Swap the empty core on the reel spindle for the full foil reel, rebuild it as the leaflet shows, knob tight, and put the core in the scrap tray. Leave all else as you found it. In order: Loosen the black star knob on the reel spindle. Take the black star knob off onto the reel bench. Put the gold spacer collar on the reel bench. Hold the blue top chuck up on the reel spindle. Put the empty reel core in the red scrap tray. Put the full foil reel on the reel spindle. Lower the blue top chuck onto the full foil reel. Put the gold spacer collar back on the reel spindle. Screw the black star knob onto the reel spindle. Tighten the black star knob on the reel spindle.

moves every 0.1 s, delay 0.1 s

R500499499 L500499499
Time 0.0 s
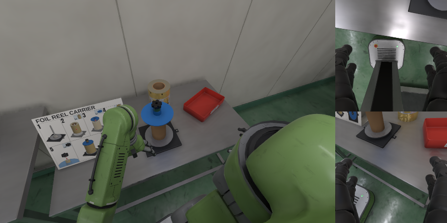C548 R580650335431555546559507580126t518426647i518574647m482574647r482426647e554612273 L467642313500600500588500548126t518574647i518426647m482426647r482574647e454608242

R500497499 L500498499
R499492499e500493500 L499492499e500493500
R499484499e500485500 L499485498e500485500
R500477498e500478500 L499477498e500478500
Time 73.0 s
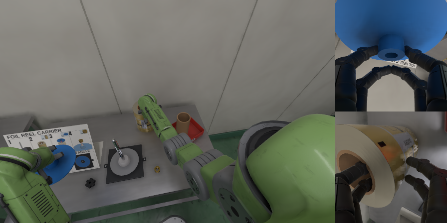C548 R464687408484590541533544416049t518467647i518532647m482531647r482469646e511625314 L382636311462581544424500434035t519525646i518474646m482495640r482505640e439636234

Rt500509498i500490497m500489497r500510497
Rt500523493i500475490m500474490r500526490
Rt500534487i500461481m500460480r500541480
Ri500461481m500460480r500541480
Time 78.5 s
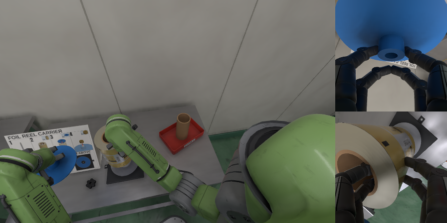C548 R442658334472592526568538438035t518476645i518527646m482528646r482476646e518633277 L383638311462581544425500434035t518525646i518474646m482495640r482505640e439637234

R501522498
R502517497 Lt501469486i499542478
R502513497 Li499542478
R502512498 Li499543478
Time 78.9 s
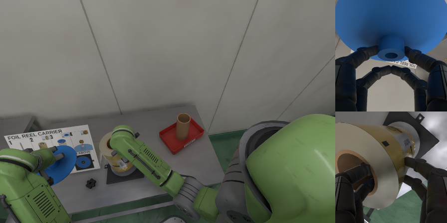C548 R442673334472593525569537438035t518476645i518527646m482528646r482476646e521637275 L383638310462581544424500434035t518525646i518474646m482495640r482505640e439637233

R501509498 Lt500468486i499543477m500519488
R501505499503500503500 Li499543477
R501503498 Li499543477
R500509499t501518493i500468487m500468487r500529487 Li499543477
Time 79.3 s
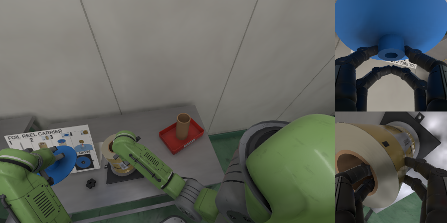C548 R442680335473593526569538438035t518476645i518528646m482527646r482476646e522638274 L382638311462581544424500434034t519525646i518474646m482495640r482505640e439637234

R500506498t500506498i500489497m500488497r500511497 Li499543477
Rt500499500i500500501m500500501r500499500 Li499543478
Rt500499500i500501500m500501500r500499500
Rt500499500i500501500m500501500r500498500
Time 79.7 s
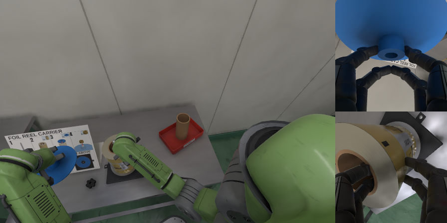C548 R441682336471592527568539438038t517475645i518529646m482529646r482475646e521639276 L382638311462581544424500434034t519525646i518474646m482495640r482505640e438637235

Rt500498500i500500499m500500499r500498500
Rt500494501i500502500m500503500r500493500
Rt501491501i500505500m500505500r500491500
Rt501492501i500505500m500505500r500492500
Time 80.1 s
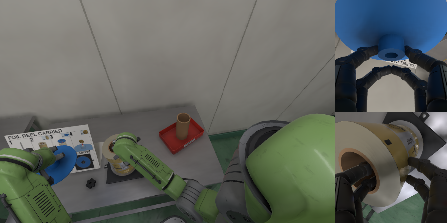C548 R441681336469591528567542439046t517472645i518534646m482534646r482471646e522639275 L382639311462581544424500434034t519525646i518474646m482495640r482505640e438637235

R504506497499500499500i500504500
Rt500497500i500500501m500501500
hold
Ri500498500m500499500
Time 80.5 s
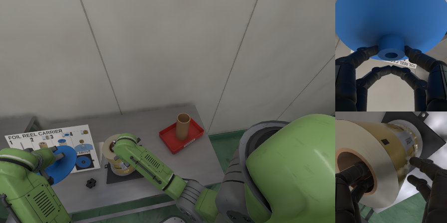C548 R441683336470591527567541439059t518464646i518539646m482538646r482464646e522639275 L382638311462581544424500434034t519525646i518474646m482495640r482505640e439637235

hold
hold
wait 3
R502488499
R502477499 L503498500
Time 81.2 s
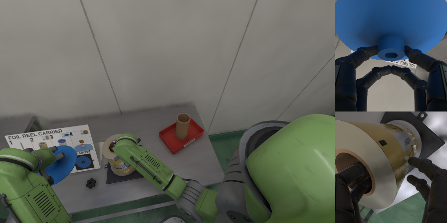C548 R441683335470591527568541439058t518463646i518537646m482537646r482464646e523639274 L382638311462581544424500434034t519525646i518474646m482495640r482505640e439637235

R502470499 L511498506500502500500
R505468497t500502500i500498500m500498500r500502500 L521499513500505500500
R513464492499503501500t500504500i500493500m500494500r500507500 L534500523500508500500
R522464488498508502500t500501500i500498500m500498500r500501500 L543500530500510500500
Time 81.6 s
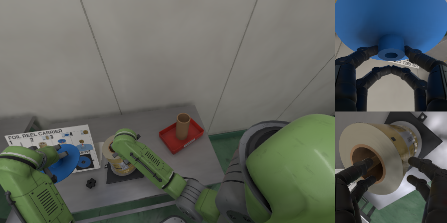C548 R442672335470591528568541439057t518463646i518537646m482537646r482464646e522637275 L386639314463581545423500437034t519525646i518474646m482495640r482505640e440637235

R527470489496518505500t500505500i500493499m500493499r500507499 L550499534500511500500
R528480493494528508500t500500501i500502500m500501500r500498500 L553500536500512500500
R528500496493533510500 L554501537500513500500
R527519497493534510500t500498500 L552500537501513499500
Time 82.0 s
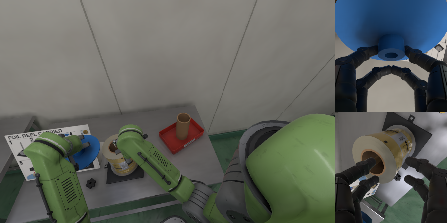C548 R450661331470591530553542427048t518467646i518531646m482532646r482469646e528635271 L402639326469582549415500447034t519525646i518474646m482495640r482505640e443637240

R526533497493533511500 L549500535501512499500
R525539497494533511500 L544500532500511499500
R526542497494533511500 L535500524500509500500
R526542496494533511500 L525499516501506500500
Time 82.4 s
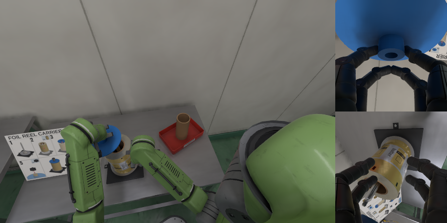C548 R462672330472589535501537407053t518465646i518535646m482534646r482466646e538638263 L425640343479582554407500464034t519525646i518474646m482495640r482505640e446635248

R526542496495533513500 L513499508501504500500
R525542496496532514500
R525543496495532514500
R525543496495532514500
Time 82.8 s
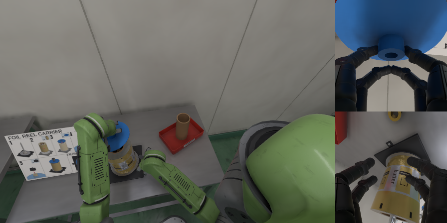C548 R472689330474587541452525416053t518465646i518535646m482535646r482465646e548639255 L432640347482581555405500469034t519525646i518474646m482495640r482505640e448634251

R525541496496531514500
R523538496496528513500
R518530497497522511500
R513521498498516508500
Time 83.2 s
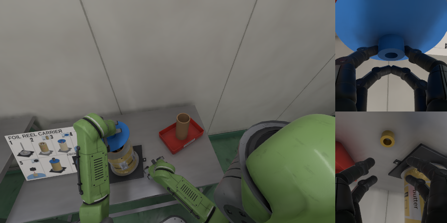C548 R482706329476586546418507443053t518465646i518535646m482535646r482465646e554640249 L432640348482581555405500470034t519525646i518474646m482495640r482505640e448635251

R507510498499509504500
hold
R500500499
hold
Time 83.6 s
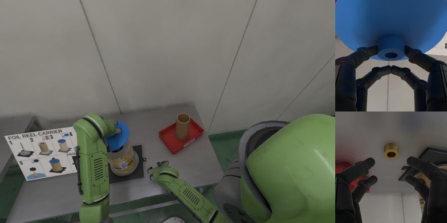C548 R486712329477585547410500457053t518465646i518535646m482535646r482465646e555640247 L432640348482581555405500470034t519525646i518474646m482495640r482505640e447635251

hold
hold
L500499498
R499498499 L499499498
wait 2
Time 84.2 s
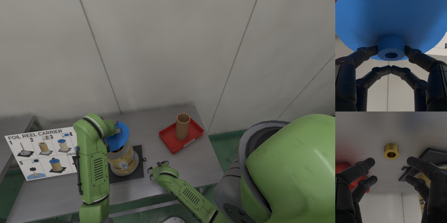C548 R486712329477585547410500457053t518465646i518535646m482535646r482465646e554640247 L431640347482581555405500470034t519525646i518474646m482495640r482505640e447635250

L500498498
hold
R499504502 L500501498
R497513507 L499507498
R495520511 L499512498
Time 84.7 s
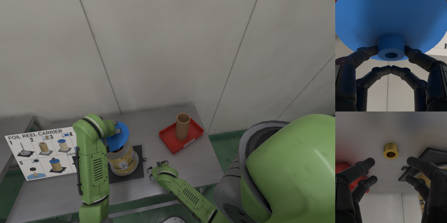C548 R485713330477585547410500456053t518465646i518535646m482535646r482465646e554640248 L431641347482581555405500470034t519525646i518474646m482495640r482505640e447635250

R494522511 L500513499
R494520511t500505500i500495500m500495500r500505500 L500513499
R495518509t500511500i500489500m500489500r500511500 L500512498
R497513506t500512500i500488500m500488500r500512500 L501514498
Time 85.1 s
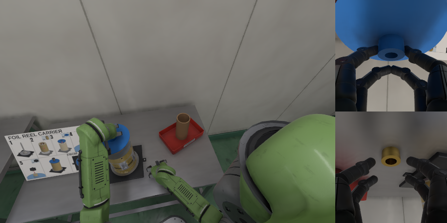C548 R483722334477585547410500457048t518468647i518532647m482532646r482468647e549643252 L431647347482581555405500470034t519525646i518474646m482495640r482505640e448637248

Rt500512500i500488500m500489500r500512500 L501516498
Rt500503499i500495499m500496499r500505499 L501521498
R500499499t500512495i500482493m500483494r500517493 L500523498
Rt500523489i500466483m500470485r500530484 L500524498
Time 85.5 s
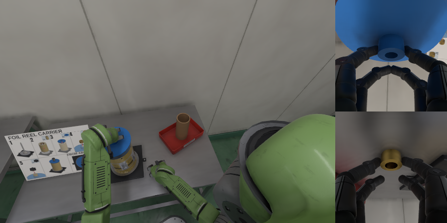C548 R482725336477585547410500456030t518477647i518524647m482521646r482479646e547644254 L431653347482581555405500470034t519525646i518474646m482495640r482505640e448639245

Rt500530485i500459477m500465480r500535480 L500523498
Rm500478487r500522487 L500520498i501543479
Rt500531485i500458477m500477487r500522488 L500515497
L500510497t500483495i501524492m500510495r500490495
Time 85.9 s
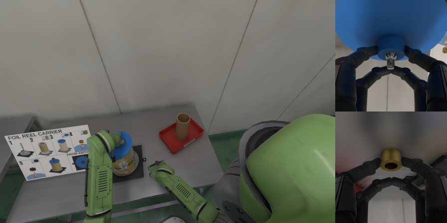C548 R482725336477585547410500457026t518479645i518522645m482506640r482496639e547644254 L431664347482581555405500470035t519525646i518474646m482495640r482505640e448641241

Rr500522487 L500505498t500501500i500501500m500501500r500499500
L500501498i500499500m500499500r500501500
Lt500501500m500499500r500501500
Rt500529487i500459479m500478487r500521488 Lt500501500i500499500m500499500r500501500
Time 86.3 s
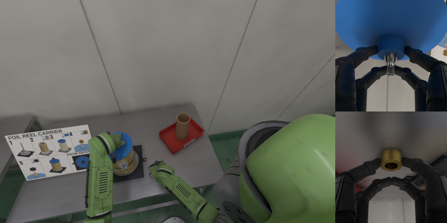C548 R482725336477585547410500456026t518479645i518522645m482505640r482496640e546644254 L431666347482581556405500470039t519527647i518471646m482493641r482508641e448642241

Lt500502500i500499500m500498500r500502500
Rt500528487i500460479m500479488r500520488 Lt500509500i500492500m500484503r500516503
Rt500527488i500461480m500480489r500519489 Li500489500m500477505r500522505
Rt500526488i500462481m500482489r500517490 Lt500505500i500492500m500479505r500520505
Rt500525489i500463482m500483490r500516491 Lt499500500i500498500m500486503r500513503
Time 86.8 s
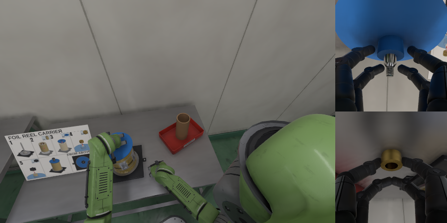C548 R482725336477585547410500457027t518480646i518522646m482506641r482496640e546644254 L431666347482581555405500470056t519535647i518463647m482476645r482524645e448642240

Rt500524490i500464483m500484491 Lt500499500i500503500r500507501
Ri500465484r500515492 Lt500499500m500496500
Li500503500r500502500
Rt501524490i500466484m500485492r500514492
hold
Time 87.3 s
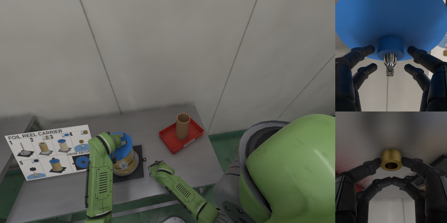C548 R482725336477585547410500457027t518479646i518522646m482506641r482495640e546644254 L431666347482581555405500470054t519535647i518464647m482466647r482533647e448642240

Rt500523490i500467485m500486492r500513493
Rt500522491m500486493
Ri500468486m500487493
hold
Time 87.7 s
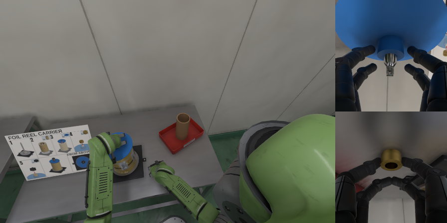C548 R482725336477585547410500457027t519479646i518522646m482506641r482495641e546644254 L431666347482581555405500470053t519535647i518465647m482466646r482534647e448642241

Rr500512494
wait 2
R500489499 L503489492
R499478499 L505479484500499500500t500503500i500498500m500497500r500503500
R496466500501499500500 L504469476500498499500t500506500i500494500m500493500r500507500
R493459500501497500500 L498469471499496497500t500506500
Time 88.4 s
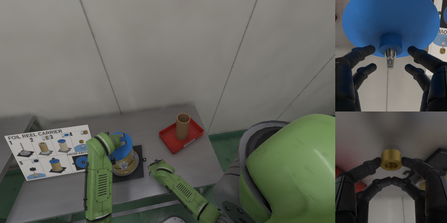C548 R482719336477585547410500456027t519479646i518522646m482506641r482495641e547643253 L432661343482581555405500469055t519536647i518464647m482464646r482535647e449642239

R490450501500496500500 L479482468497488493500
R487444502500495500500 L459501468496481488500
R485440504500495500500 L446514468495476485500
R484440503500495500500 L442520468494473484500
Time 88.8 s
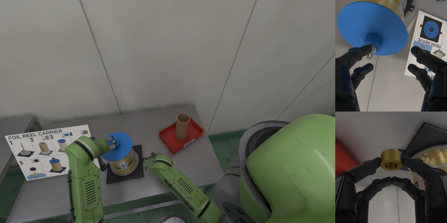C548 R477698337474584547413500451027t519479646i518522646m482506641r482495641e548641253 L421656331482585549413510452065t519541647i518460647m482459646r482540647e446641236

R484440503500495500500 L445528470494471484500
R484440503500495500500 L450537473494469485500
R480441504499495500500 L458548477493468486500
R475445505499495499500 L467556482493467487500
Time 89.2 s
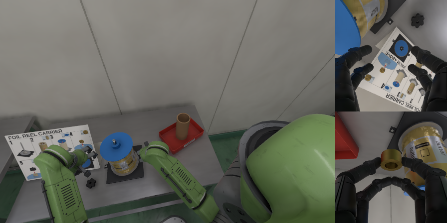C548 R471674338471584545416500445027t519479646i518522646m482506641r482495641e545638257 L400669319485593535444521420065t519541647i518460647m482459646r482541647e442642234

R465450508500494500500 L477563487493468489500
R458458509500494500500 L485566492493470491500
R450467510500494500500 L490565494494472492500
R447475511500494500500 L492558495495475493500
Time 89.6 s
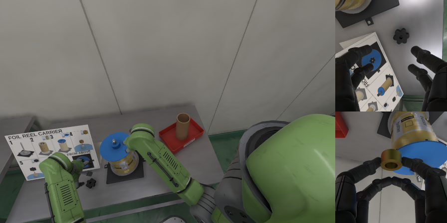C548 R456655341468585542421500439027t519479646i518522646m482506641r482495641e532634268 L391695314489598519487518402065t519541647i518460647m482459646r482541647e438643237

R448483510500495500500i501469486 L494545496497481495500
R452488509500496500500 L497531497498487496500
R463493506500497501500 L499515498499493498500
R475495504500497501500i501469486 L501504499
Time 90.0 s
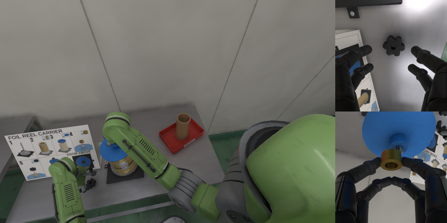C548 R435649346466585540425501434027t519479646i518522646m482506641r482495641e516629279 L389713312493599512513513402065t519541647i518460647m482459646r482541647e436643240

R489498501i501469486e489500507
Ri501469486
Ri501469486
Ri501469486
